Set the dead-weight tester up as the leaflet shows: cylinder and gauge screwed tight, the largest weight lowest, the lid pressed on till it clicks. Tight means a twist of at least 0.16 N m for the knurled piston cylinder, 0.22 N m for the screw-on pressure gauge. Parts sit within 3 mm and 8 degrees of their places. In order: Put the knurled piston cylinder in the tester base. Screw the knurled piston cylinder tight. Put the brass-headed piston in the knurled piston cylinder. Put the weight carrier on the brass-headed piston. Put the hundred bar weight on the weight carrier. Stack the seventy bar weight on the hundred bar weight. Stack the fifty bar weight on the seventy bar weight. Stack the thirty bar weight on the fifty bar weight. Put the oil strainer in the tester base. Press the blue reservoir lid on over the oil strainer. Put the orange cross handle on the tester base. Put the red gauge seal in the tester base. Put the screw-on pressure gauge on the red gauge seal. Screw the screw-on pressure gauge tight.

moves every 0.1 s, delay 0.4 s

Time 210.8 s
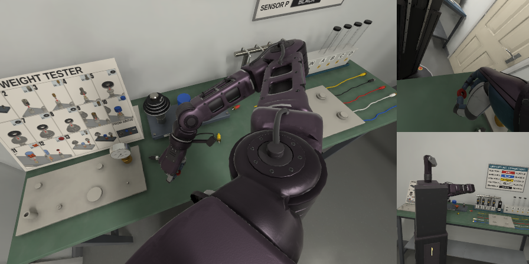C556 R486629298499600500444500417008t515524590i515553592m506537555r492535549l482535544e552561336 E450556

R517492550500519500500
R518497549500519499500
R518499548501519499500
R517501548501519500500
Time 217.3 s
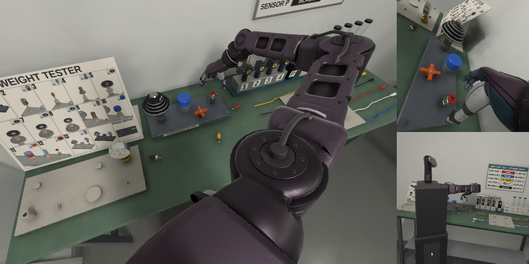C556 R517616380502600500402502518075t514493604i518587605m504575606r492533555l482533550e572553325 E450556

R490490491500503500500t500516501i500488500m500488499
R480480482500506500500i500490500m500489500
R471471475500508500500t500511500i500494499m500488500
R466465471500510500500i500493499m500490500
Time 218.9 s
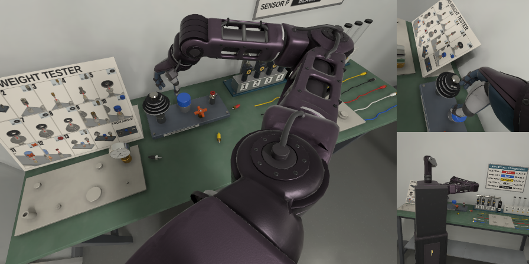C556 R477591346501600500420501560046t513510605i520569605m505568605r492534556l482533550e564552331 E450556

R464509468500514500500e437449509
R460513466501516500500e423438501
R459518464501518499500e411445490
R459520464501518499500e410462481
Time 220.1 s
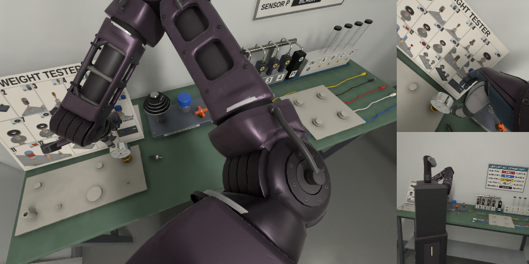C556 R438606313500600500464500593046t513510605i520569605m505568605r492534556l482533550e490525330 E450556

hold
hold
R500510498e493501496
R500520497e486504493
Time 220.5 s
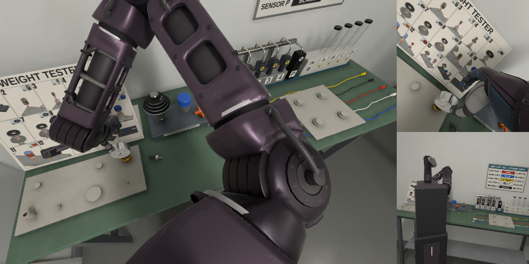C556 R437608312500600500465500594046t513510605i520569605m505568605r492534556l482533550e486524327 E450556

R500526497e485511495
R500524499e489516499
R500520500e492515500
R501515500
R500508498
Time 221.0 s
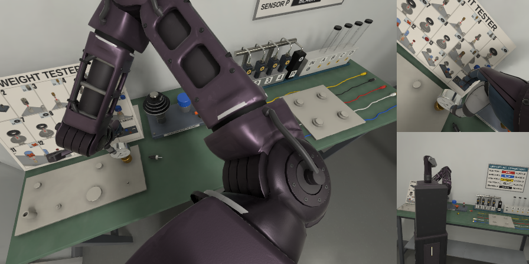C556 R437613312500600500465500594046t513510605i520569605m505568605r492534556l482533550e483524326 E450556

R500503498
hold
Rt500506500i500494500m500494500
Rt500512500i500488500m500488500
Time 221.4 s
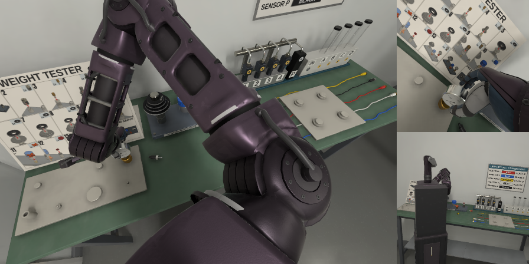C556 R437620312500600500465500594046t513510605i520569605m505568605r492534556l482533550e480530325 E450556

Rt500512500i500488500m500488500
Rt500511500i500487500m500488500
Rt500510500i500494500m500495500
Rt500500499i500498499m500499499
Rt500508497i499496498m500497498r500500499l500500499
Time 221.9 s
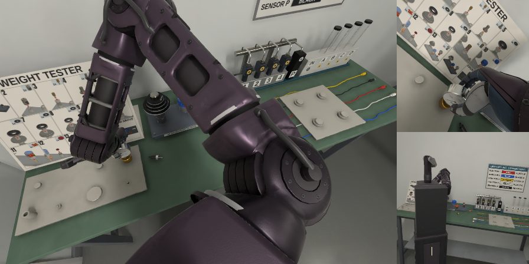C556 R437621312500600500465500594036t513515605i520563606m505563605r492534556l482533550e479530325 E450556

Rt501516494i499491497m500492496r500500497l500500498
Rt502521493i499490497m499490496
Ri499490497r500500497l501500498
Ri498489497m499489496l501501498
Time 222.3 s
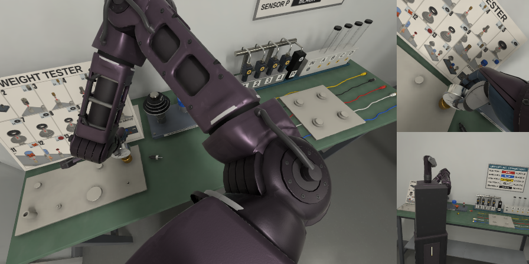C556 R437621312500600500465500594021t513522605i520555606m505556606r492534556l482533550e479530325 E450556

Rm500490496r500500498
Rr500500498l500500498
hold
Rt502520493r500500498l500500498
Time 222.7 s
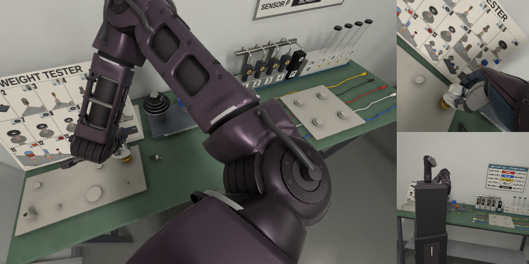C556 R437621312500600500465500594019t513523604i520555605m505555605r492534553l482533548e479530325 E450556

hold
R500498498
R500495498r500501498l500501499
R500492498
R500488498
R500478503
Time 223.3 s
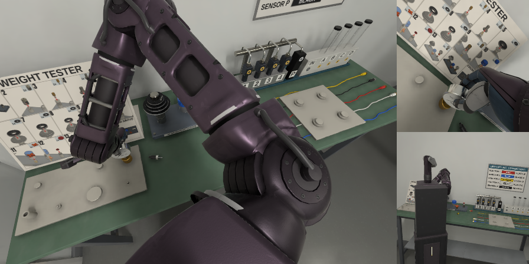C556 R437621312500600500465500594019t513523604i520554606m505554605r492533549l482534544e479530325 E450556

R501463512500499500500r499501499l500501499
R503453523500498500500e535466505
R503449530500497500500e541466505
R502448534500497500500e543471504
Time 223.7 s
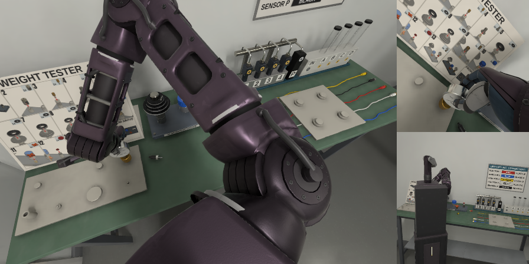C556 R437618312500600500465500594019t513523604i520554606m505554605r492534548l482535543e480529325 E450556

R501448534500497500500e542476503
R500448534501496500500e539482503
R500449533501496500500e536494507
R500449534501496500500
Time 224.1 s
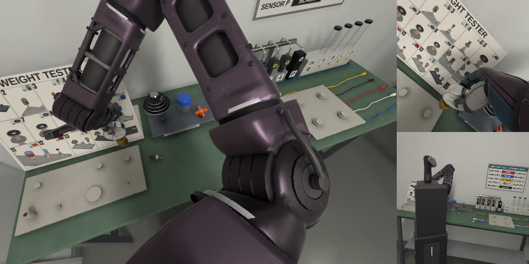C556 R438600321500600500463500593019t513523604i520554606m505554605r491535547l482536543e492517327 E450556

R502450535500497500500
R508454538500496500500
R517461540500494500500
R528472541501492500500
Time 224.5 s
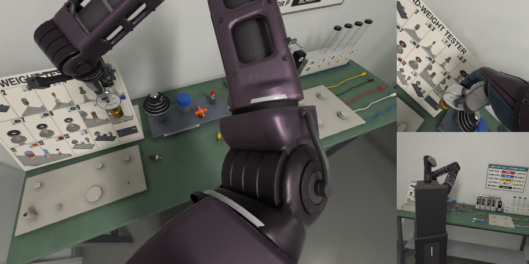C556 R438580335500600500458500591019t513523604i520554606m505554605r491535547l482536543e508511329 E450556

R538484540501491500500
R545494540501490499500
R548499540501490499500
R548499541501489500500
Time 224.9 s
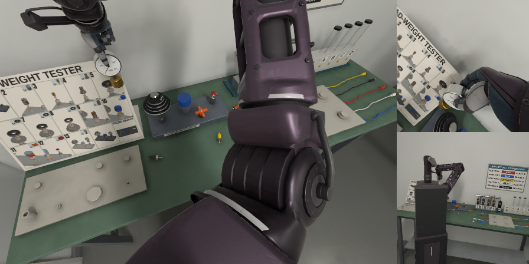C556 R442564350500600499452500588019t513523604i520554606m505554605r491535547l482536543e520511331 E450556

R548497540500489500500
R548499536500489500500e535534501
R549505530500490499500
R550516521501491499500
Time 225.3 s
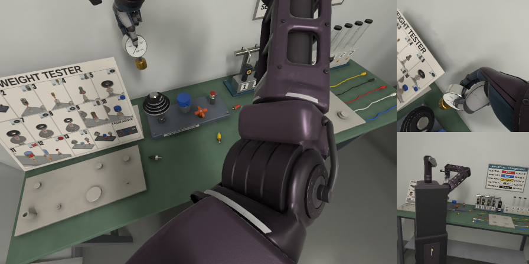C556 R459562367500600500441500581019t513523604i520554606m505554605r491535547l482536543e537519334 E450556

R549526510501492499500
R548535500501492500500
R546540494500493500500
R546543492500493500500
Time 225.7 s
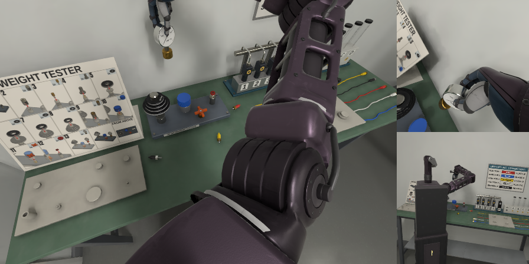C556 R478563380500600500430500572019t513523604i520554606m505554605r491535547l482536543e551532334 E450556

R544542492500494499500
R541539493500494499500
R537536495500494499500
R529532497500495500500
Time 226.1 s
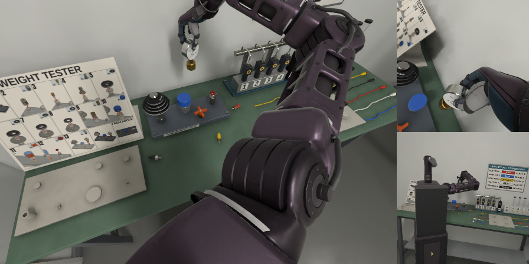C556 R497577381500600500423499564019t513523604i520554606m505554605r491535547l482536543e565547330 E450556

R520528498
R511520498
R504511499
R500504499
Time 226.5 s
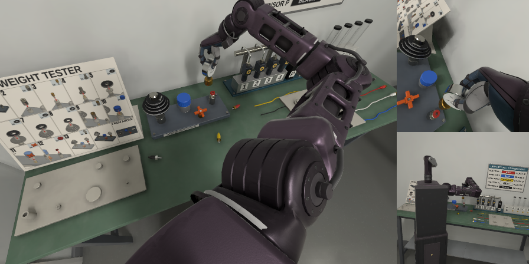C556 R513593379500600501418500557019t513523604i520554606m505554605r491535547l482536543e576562321 E450556

R498501499
hold
R499499499500499500500
hold
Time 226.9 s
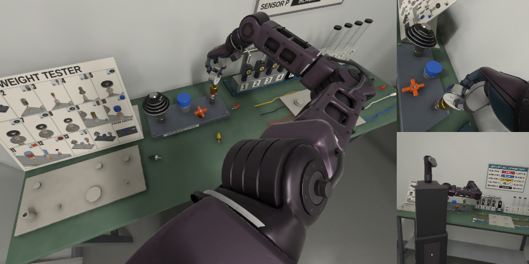C556 R517600379500600501417499556019t513523604i520554606m505554605r491535547l482536543e579566317 E450556

Rt503520494i499488496r500501500
hold
R498500498
R497502498
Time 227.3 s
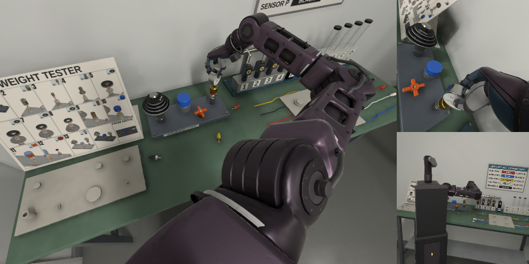C556 R517600379500600501417500556019t513523604i520554606m505554605r491535547l482536543e579566317 E450556

R497504499500500501500
R498505499
R499505499
R499505499
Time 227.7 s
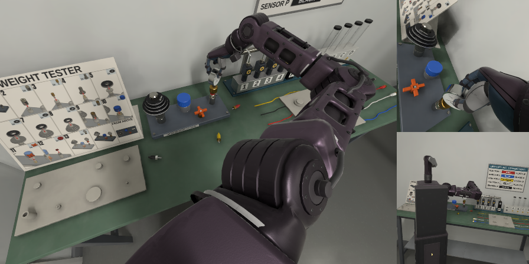C556 R517601379500600501417500556019t513523604i520554605m505554605r491536547l482536543e579566317 E450556

R499505499
R499505499
R499505499
R499505498e500504499
